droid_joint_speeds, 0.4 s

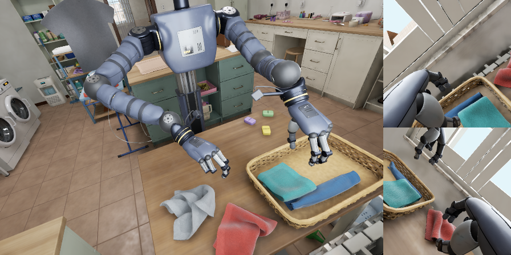R joints 71 45 -95 89 15 -21 69, 672 -158 124, 39 18 -90, 82 39 43, 40, tips 15 19 124, 24 74 125, 6 75 125, -10 40 66, -22 39 59. L joints 63 1 -38 51 15 -65 28, 768 58 187, 12 -1 -99, -99 5 -12, 60, tips 15 -9 124, 24 -84 125, 7 -85 125, -10 -40 66, -22 -39 59. Torso joints 802. Base. Camera 1017 -300 584, -78 19 -59, 34 93 -15

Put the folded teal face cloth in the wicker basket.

[0.26, 0.06, -0.13, 0.13, 0.26, -0.07, -0.09, 0.59, 0.000, 0.000, 0.000, 0.000, 0.000, 0.000, 0.000, 0.000, 0.000, 0.000, 0.000, 0.000, 0.000, 0.000, 0.000, 0.00, 0.00, 0.01, 0.00, 0.00, 0.00, -0.01, 0.37, 0.000, 0.000, 0.000, 0.000, 0.000, 0.000, 0.000, 0.000, 0.000, 0.000, 0.000, 0.000, 0.000, 0.000, 0.000, -0.083, 0.000, 0.000, 0.000]
